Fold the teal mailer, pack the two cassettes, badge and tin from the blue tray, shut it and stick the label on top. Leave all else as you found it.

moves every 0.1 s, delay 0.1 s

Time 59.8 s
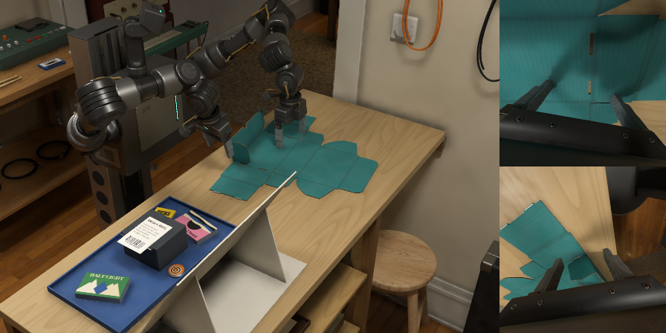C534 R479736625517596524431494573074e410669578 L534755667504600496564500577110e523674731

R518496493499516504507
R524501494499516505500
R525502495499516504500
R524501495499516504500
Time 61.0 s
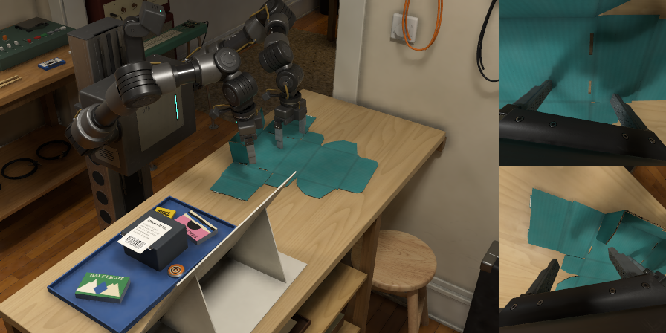C534 R504734618511599511494490599092e434669601 L534755667504600496564500577110e524674731

R521514495499516504504
R520518496499516504500e520511520
R520519498499516504500
R519518498499516503500
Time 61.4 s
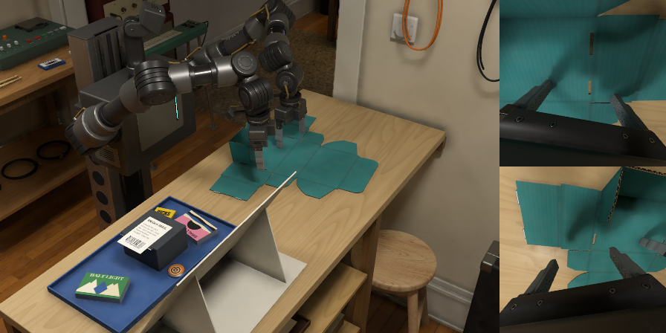C534 R512740616508599508517491598096e443673609 L534755667504600496564500577110e523674731

R519519497499517504504
R520519495499517504500
R519519496499515504500
R513520497499509502500
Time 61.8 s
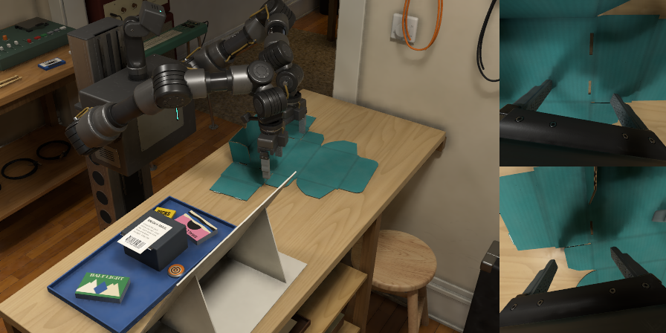C534 R520747614504600506541493591100e454682618 L534755667504600496564500577110e523674731

R506520499
R501515499500501500500
R501509500
R501506500
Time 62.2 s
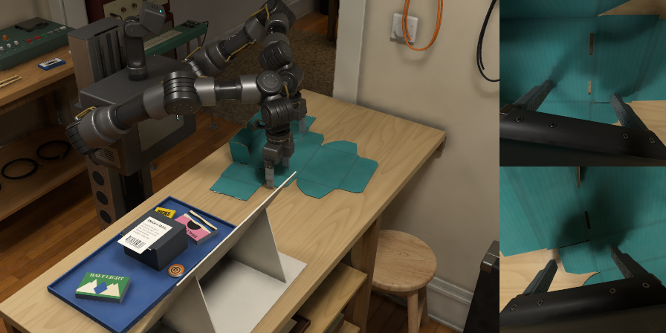C534 R522754613502600505546494589100e456686616 L534755667504600496564500577110e523674731

R501505500
R500504500
hold
hold
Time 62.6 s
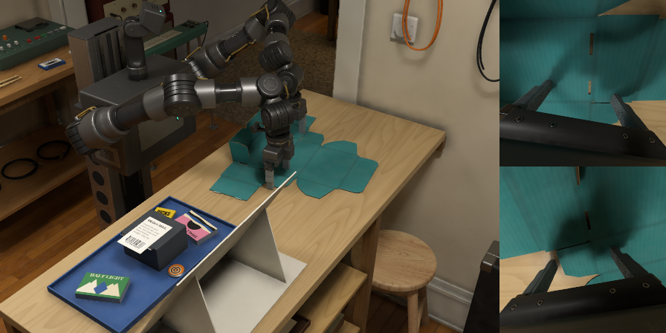C534 R522755614503600505546495589100e456686615 L534755667504600496564500577110e523674731

R503501504500499500500
R505501507
R506501507
R504501504
